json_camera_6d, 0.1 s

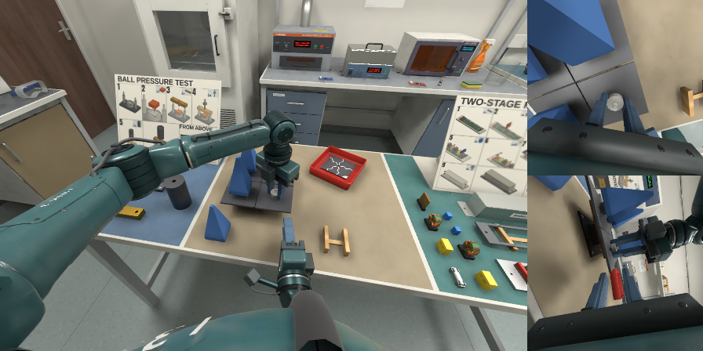R 58 128 521, 0 -64 77, 1 -77 -64, 26. L 34 48 605, 1 74 68, 72 46 -51, 27. Base. Camera 515, 0 -74 -67
{"right": {"position": [0.058, 0.128, 0.521], "rotation": [-1.000, -0.008, -0.006, 0.010, -0.772, -0.636], "gripper": 0.026}, "left": {"position": [0.034, 0.048, 0.605], "rotation": [0.691, -0.492, 0.529, 0.722, 0.465, -0.512], "gripper": 0.027}, "base": [0.000, 0.000, 0.000]}

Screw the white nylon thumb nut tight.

{"right": {"position": [0.059, 0.128, 0.521], "rotation": [-1.000, -0.008, -0.006, 0.010, -0.772, -0.636], "gripper": 0.026}, "left": {"position": [0.034, 0.049, 0.605], "rotation": [0.843, -0.364, 0.397, 0.538, 0.570, -0.621], "gripper": 0.023}, "base": [0.000, 0.000, 0.000]}
